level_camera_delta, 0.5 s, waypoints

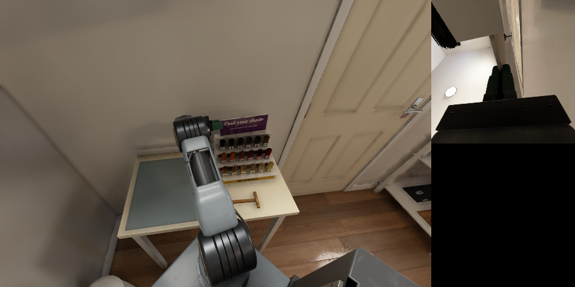R 22 533 680, 99 -7 13, -13 -2 99, 4. Base. Head -48 44. Camera 783, 0 70 72, 100 0 0

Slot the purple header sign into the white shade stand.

R501502498499500500496 B500500499
